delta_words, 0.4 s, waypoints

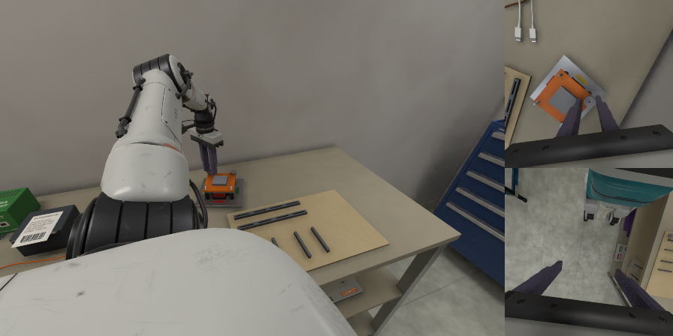R 319 188 -83, 0 100 0, -34 0 94, 128. L -165 461 701, 0 100 0, -77 0 64, 33. Base. Head 70 33. Camera 1393, 0 54 84, 100 0 0

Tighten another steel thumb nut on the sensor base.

L right 1 ccw 4 close 33 B500500500 E500500
